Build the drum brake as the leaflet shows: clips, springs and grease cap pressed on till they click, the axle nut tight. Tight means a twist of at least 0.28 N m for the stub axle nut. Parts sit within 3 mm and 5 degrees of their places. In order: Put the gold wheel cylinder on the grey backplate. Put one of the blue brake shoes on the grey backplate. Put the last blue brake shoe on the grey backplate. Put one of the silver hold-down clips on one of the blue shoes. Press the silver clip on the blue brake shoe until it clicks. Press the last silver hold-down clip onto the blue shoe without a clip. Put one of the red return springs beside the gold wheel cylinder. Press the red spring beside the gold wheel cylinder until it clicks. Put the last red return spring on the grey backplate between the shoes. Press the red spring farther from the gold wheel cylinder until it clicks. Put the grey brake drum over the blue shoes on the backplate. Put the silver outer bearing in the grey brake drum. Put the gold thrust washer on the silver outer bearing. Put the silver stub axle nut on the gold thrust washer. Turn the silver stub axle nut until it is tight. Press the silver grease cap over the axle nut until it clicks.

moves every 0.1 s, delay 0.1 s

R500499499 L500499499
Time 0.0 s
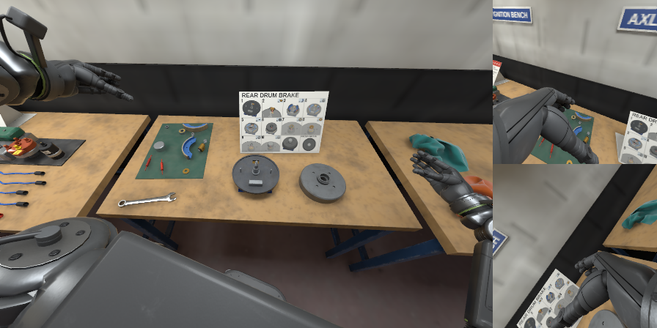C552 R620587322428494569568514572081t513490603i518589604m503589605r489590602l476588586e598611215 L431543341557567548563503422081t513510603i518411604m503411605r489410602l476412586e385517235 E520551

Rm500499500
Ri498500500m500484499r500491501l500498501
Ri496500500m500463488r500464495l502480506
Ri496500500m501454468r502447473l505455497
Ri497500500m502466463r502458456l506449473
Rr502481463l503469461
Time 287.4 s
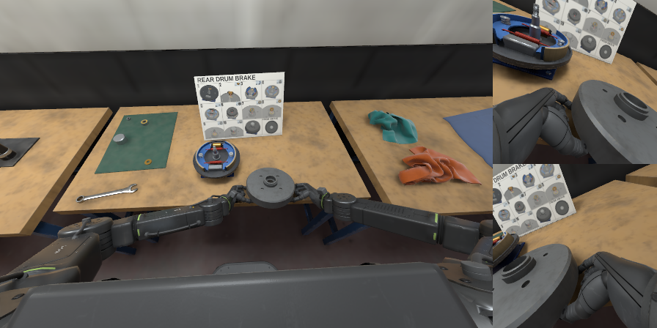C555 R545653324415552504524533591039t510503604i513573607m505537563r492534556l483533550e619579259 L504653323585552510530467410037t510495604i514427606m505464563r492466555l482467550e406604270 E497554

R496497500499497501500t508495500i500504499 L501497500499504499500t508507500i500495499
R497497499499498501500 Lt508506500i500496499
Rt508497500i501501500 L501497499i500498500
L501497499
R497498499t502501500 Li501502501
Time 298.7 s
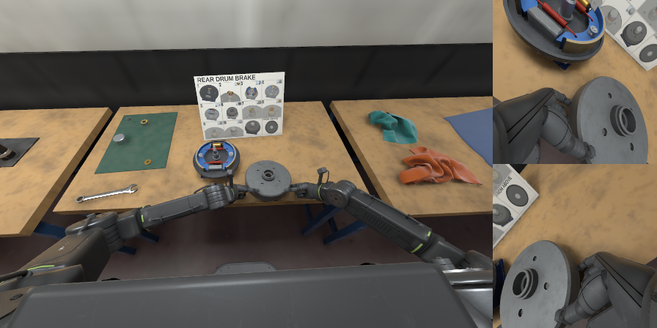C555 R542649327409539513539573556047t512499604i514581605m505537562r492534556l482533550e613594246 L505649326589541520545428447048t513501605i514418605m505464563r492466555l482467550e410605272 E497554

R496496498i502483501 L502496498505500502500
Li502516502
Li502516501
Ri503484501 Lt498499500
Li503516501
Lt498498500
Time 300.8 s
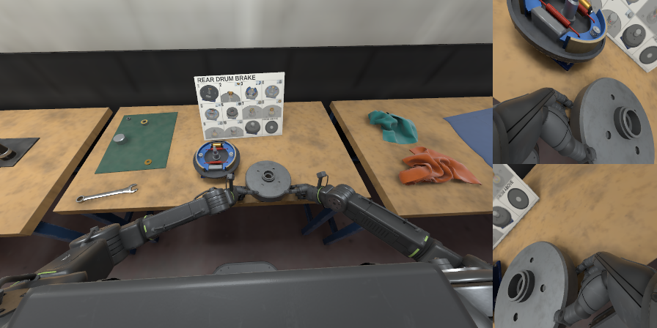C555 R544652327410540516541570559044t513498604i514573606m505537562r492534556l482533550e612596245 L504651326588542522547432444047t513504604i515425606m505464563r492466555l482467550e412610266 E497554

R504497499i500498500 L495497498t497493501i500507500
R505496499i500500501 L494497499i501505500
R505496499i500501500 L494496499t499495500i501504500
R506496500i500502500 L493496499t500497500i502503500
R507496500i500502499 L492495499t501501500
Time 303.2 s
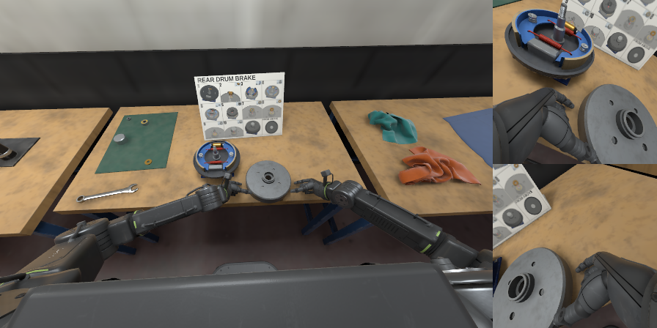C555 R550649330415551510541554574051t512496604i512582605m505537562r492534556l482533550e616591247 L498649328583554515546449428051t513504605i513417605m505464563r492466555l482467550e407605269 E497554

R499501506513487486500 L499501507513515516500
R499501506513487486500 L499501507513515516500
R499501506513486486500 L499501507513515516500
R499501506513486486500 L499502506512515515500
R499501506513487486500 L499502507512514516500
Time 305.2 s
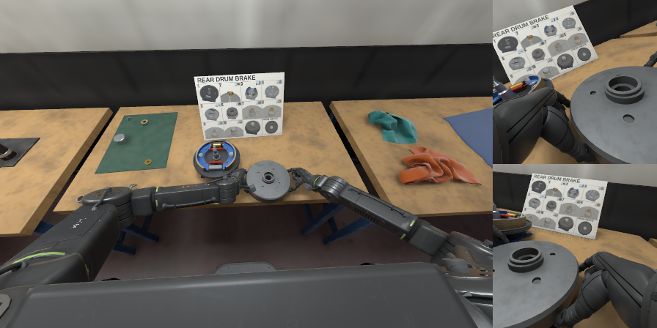C555 R546654339445583508501491600053t510495604i510584604m505537562r492534556l482533550e612594256 L501654338537592511507509401052t510504604i511416605m505464563r492466555l482467550e416597287 E497554

R492500477500499502500t504501501i505495503 L497500477501501493500i503504501e487504487
R490499475500499502500t503501500i506490504 L495499475501501492500i503507502e485504486
R488499475t501503501i505486505 L493499475501501492500t500501500i504509503
R485499476501499502500t499508501i504481506m500500499r500500499l500500499 L490499476500502492500i504510503
R483499477501498503500m500500498r500500498 L488499478500502492500t499500500i505511504
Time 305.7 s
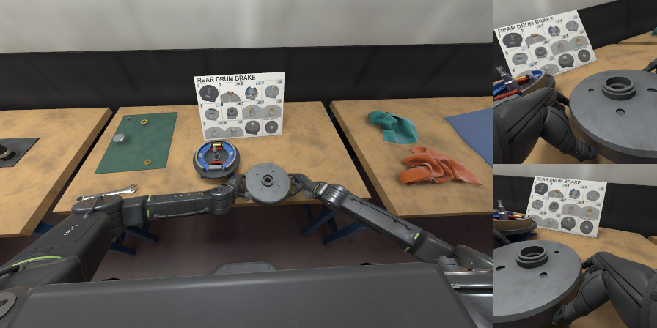C555 R544654332443582508502491600056t514496605i508593601m505537562r492534556l482533550e612595248 L499654330545588512508509401054t514504604i510411603m505464563r492466555l482467550e411599281 E497554

R481499479 L486500480500502492500i505512504
R479499481500498503500m500500498r500500498l500500499e495507492 L484500481501502492500i505513504
R478499482e494508493 L484501482501502492500i505513503
R477499482l500500499e493508494 L484501483500502493500i505513503
R479499484500498502500m500500499e493508494 L486501484500502492500i505512502
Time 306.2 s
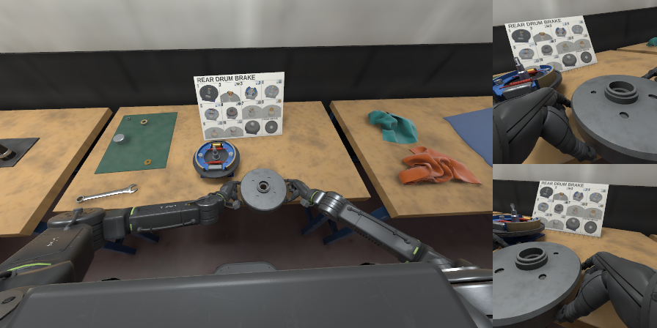C555 R539654325441580509502491600052t510500605i508591602m505537559r492534553l482533548e610598243 L493654324554583512508509401052t513504605i511415605m505464563r492466555l482467550e402599273 E497554

R482500486500498503500r500501499l500500499 L488501486500502493500i505511502
R490500491m500500499 L490500491500502494500
R498500495m500500499r500501499 L492500495
R506500498m500500499r500500499l501500499 L492500497
R511500499501499500500m500500499 L490500497501501499500
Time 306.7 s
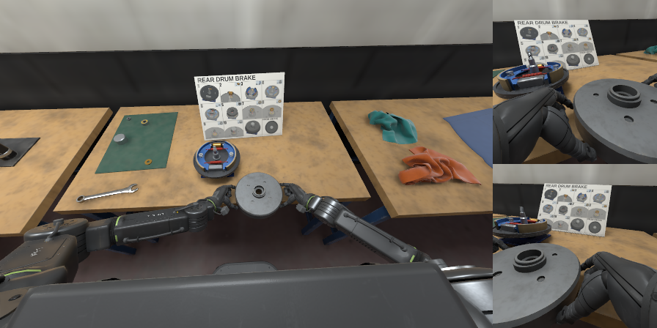C555 R535654321439579508502491600052t510499605i509589603m505537558r492535552l482533547e609600241 L488654320560579512508509401049t513504604i513420606m505464563r492466555l482467550e397598267 E497554

R510501498506501501500m500500499r500500499l500501499 L490501496506499500500i502505501
R507502498511502501500t501503500i502492501m500500499r500500499l500501499 L492503497511497500500i502501500e500509484
R504504498515504501500t500493499i501505499m500500505r500500502l500500501 L495504498515496500500i498495499e504515481
R503505499517505501500m500500505 L496505499517495500500i496492498e507518479
R503507499518506502500t500493499 L497506499518495499500e509519478
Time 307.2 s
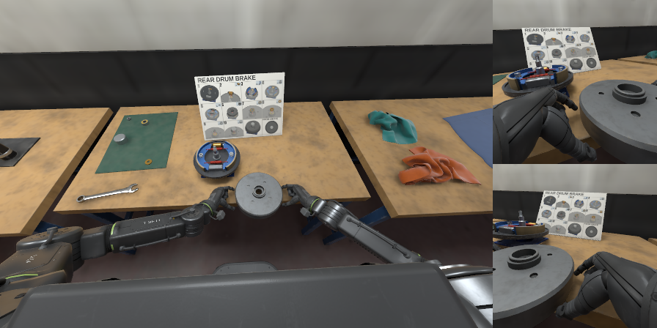C555 R538655322438577517503481598041t513503606i512576606m505537558r492535551l482534546e608601236 L485655320560577520510518402047t513504604i517425607m505464563r492466555l482467550e396600263 E497554

R502506499518506502500r500500502l500500501 L498506499519495499500i498496499
R502507499518506502500m500500501l500500501 L498506499519495500500
R500507499518505501500l500500501 L499506499519494500500
R497507499518505500500r500500501l500500501 L503506500518495501500
R494506499517504499500l500500501 L507506500517496502500
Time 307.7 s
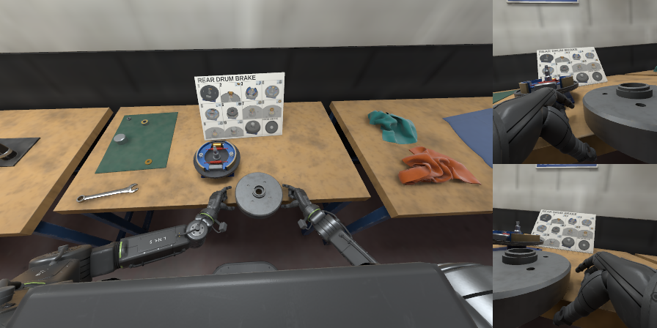C555 R539657323438568540511458590051t513496605i513583605m505537562r492535554l482533548e594611222 L484657321558569543517542411051t513504604i513418605m505464563r492466555l482467550e400607255 E497554

R494504499512503499500r500499501l500500501
Rl500499501 L504501500507499501500
L502500499503499500500
hold
hold
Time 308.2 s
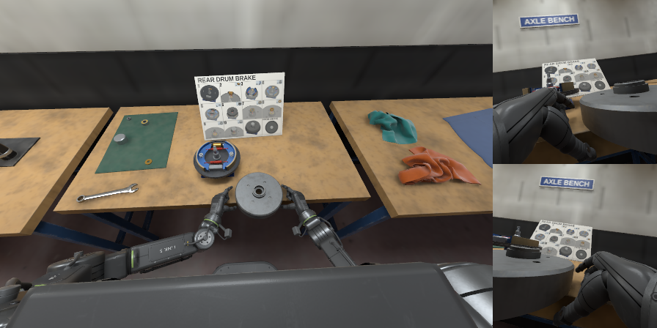C555 R538658323441562552513444582051t512496605i513583605m505537563r492534555l482533550e583616218 L486659322556562555519556419051t513504604i513418605m505464563r492466555l482467550e405611252 E497554

hold
hold
R496500502500502500500 L503500501499499500500
R492500503499504500500 L507500502499498500500
R492500503 L509500503499498500500
L510500503499498500500
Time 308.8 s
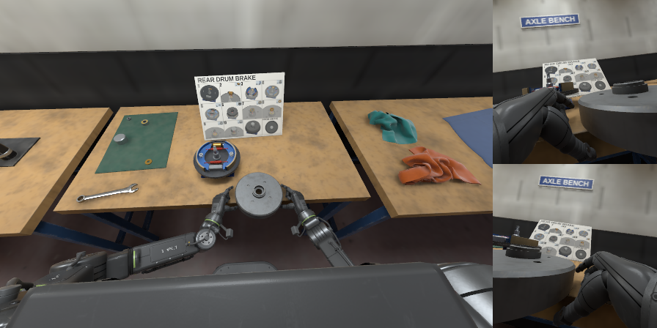C555 R537659324442562553515444582051t512496605i513583605m505537563r492534555l482533550e581617217 L487659322555562556520555419051t513504604i513418605m505464563r492466555l482467550e406612252 E497554

R496499500500499500500 L509500502499500500500
R496499500500497500500 L508500501499502500500
R496499500499496501500 L506499500499503499500
R496498500497496502500 L505498500498503498500
R496497499495498502500i501499500 L504497500496502497500
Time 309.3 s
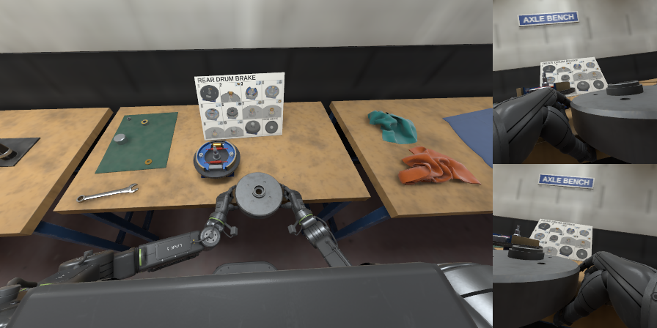C555 R535659325441562552515445582051t512496605i512584605m505537563r492534555l482533550e580617218 L490659323555563555520554418051t513504604i513417605m505464563r492466555l482467550e408613253 E497554

R496496499493500502500 L503496500494501497500
R496495500492500503500i502497501 L503495500492500496500
R496494500490500504500t502501500i503497501 L503494501490500495500e495495506
R497493501489499506500i503496501 L503493501489501493500i502502501e493494507
R497493501488498507500t506503501 L502493501489502492500t505498501i503502501e492493508
